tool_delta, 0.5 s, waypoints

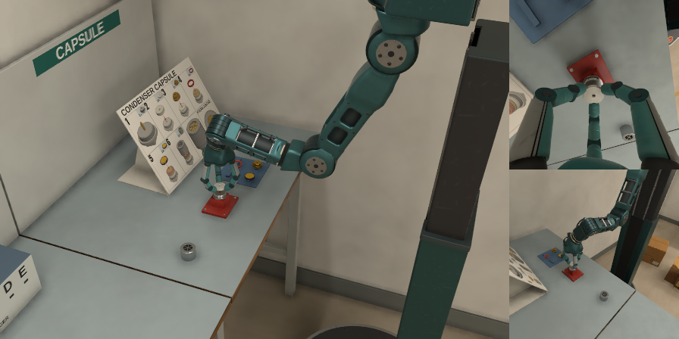R -99 973 1286, 0 100 0, 18 0 -98, 28, tips 0 -23 152, 18 11 152, -20 12 152. Base. Camera 1056, 0 58 81, 100 0 0

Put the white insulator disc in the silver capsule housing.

R499498510500500501485t500505498i494496497m507495496 B500500500
